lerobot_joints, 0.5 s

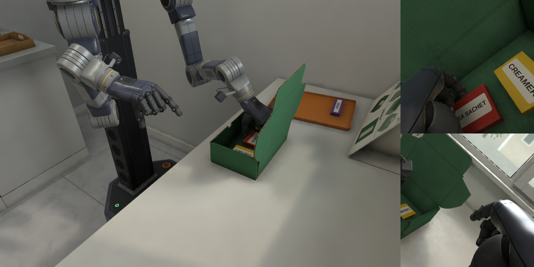R joints 37 5 3 135 50 -95 -34, 396 -247 194, 40 15 -91, 85 31 42, 72, tips 15 -12 123, 15 106 123, 6 44 74, -10 40 66, -22 39 60. L joints -13 24 -17 86 -12 -77 31, 537 34 18, 0 0 -100, -100 -2 0, 35, tips 15 -12 124, 16 -79 125, 6 -45 63, -10 -42 56, -22 -42 51. Torso joints 530. Base. Camera 853 -662 565, -51 64 -57, 80 60 -4
{"right_j1.pos": 37.2, "right_j2.pos": 5.1, "right_j3.pos": 2.5, "right_j4.pos": 135.4, "right_j5.pos": 49.9, "right_j6.pos": -94.6, "right_j7.pos": -33.7, "right_grip.pos": 75, "right_thumb_x.pos": 14.8, "right_thumb_y.pos": -12.5, "right_thumb_z.pos": 122.8, "right_index_x.pos": 15.5, "right_index_y.pos": 105.7, "right_index_z.pos": 123.4, "right_middle_x.pos": 5.8, "right_middle_y.pos": 43.5, "right_middle_z.pos": 74.1, "right_ring_x.pos": -10.0, "right_ring_y.pos": 40.1, "right_ring_z.pos": 66.3, "right_little_x.pos": -21.6, "right_little_y.pos": 39.0, "right_little_z.pos": 60.2, "left_j1.pos": -13.0, "left_j2.pos": 24.4, "left_j3.pos": -17.0, "left_j4.pos": 85.7, "left_j5.pos": -11.7, "left_j6.pos": -77.1, "left_j7.pos": 30.9, "left_grip.pos": 36, "left_thumb_x.pos": 14.8, "left_thumb_y.pos": -12.5, "left_thumb_z.pos": 124.2, "left_index_x.pos": 15.5, "left_index_y.pos": -79.4, "left_index_z.pos": 125.4, "left_middle_x.pos": 6.2, "left_middle_y.pos": -45.3, "left_middle_z.pos": 62.5, "left_ring_x.pos": -9.8, "left_ring_y.pos": -42.2, "left_ring_z.pos": 56.1, "left_little_x.pos": -22.0, "left_little_y.pos": -41.6, "left_little_z.pos": 51.4, "t1.pos": 530.2, "forward.pos": 0.0, "left.pos": 0.0, "turn_left.pos": 0.0}

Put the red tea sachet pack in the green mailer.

{"right_j1.pos": 37.2, "right_j2.pos": 5.2, "right_j3.pos": 2.5, "right_j4.pos": 135.3, "right_j5.pos": 49.9, "right_j6.pos": -94.6, "right_j7.pos": -33.6, "right_grip.pos": 75, "right_thumb_x.pos": 14.8, "right_thumb_y.pos": -12.1, "right_thumb_z.pos": 122.6, "right_index_x.pos": 15.4, "right_index_y.pos": 105.9, "right_index_z.pos": 123.4, "right_middle_x.pos": 5.8, "right_middle_y.pos": 43.5, "right_middle_z.pos": 74.0, "right_ring_x.pos": -9.4, "right_ring_y.pos": 40.2, "right_ring_z.pos": 67.1, "right_little_x.pos": -21.4, "right_little_y.pos": 39.1, "right_little_z.pos": 60.2, "left_j1.pos": -13.0, "left_j2.pos": 24.3, "left_j3.pos": -17.0, "left_j4.pos": 85.7, "left_j5.pos": -11.8, "left_j6.pos": -77.0, "left_j7.pos": 31.0, "left_grip.pos": 40, "left_thumb_x.pos": 14.5, "left_thumb_y.pos": -9.1, "left_thumb_z.pos": 124.3, "left_index_x.pos": 15.5, "left_index_y.pos": -82.5, "left_index_z.pos": 125.5, "left_middle_x.pos": 6.3, "left_middle_y.pos": -44.5, "left_middle_z.pos": 63.0, "left_ring_x.pos": -9.7, "left_ring_y.pos": -41.3, "left_ring_z.pos": 56.1, "left_little_x.pos": -21.4, "left_little_y.pos": -40.8, "left_little_z.pos": 52.2, "t1.pos": 530.1, "forward.pos": 0.0, "left.pos": 0.0, "turn_left.pos": 0.0}
